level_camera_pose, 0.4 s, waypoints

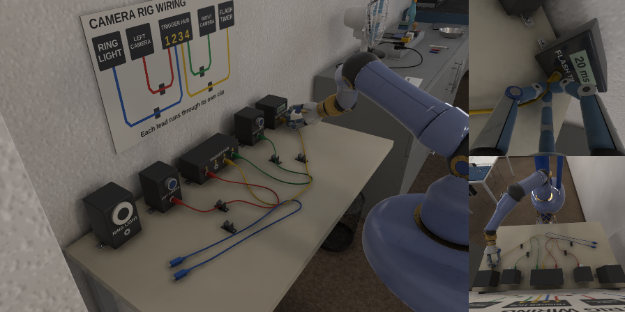R 188 649 1249, -67 54 51, 31 -42 85, 2, tips 0 -8 146, 11 7 140, -5 3 147. Base. Camera 1456, -2 54 84, 100 5 0
R547662562433554551531458585002t500500500i500500500m500500500 B500500500

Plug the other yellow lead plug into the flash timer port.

R545662563433555550530458586019t500525484i480489489m529483473
